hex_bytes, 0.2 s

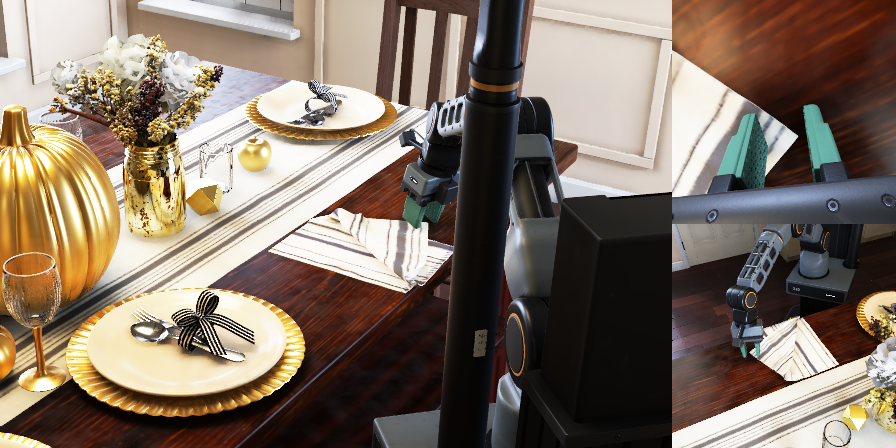R 172 843 1776, -19 96 18, 77 3 63, 33. Camera 1620, 1 44 90, 100 -3 0

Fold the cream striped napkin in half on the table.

800801800800800800FEB
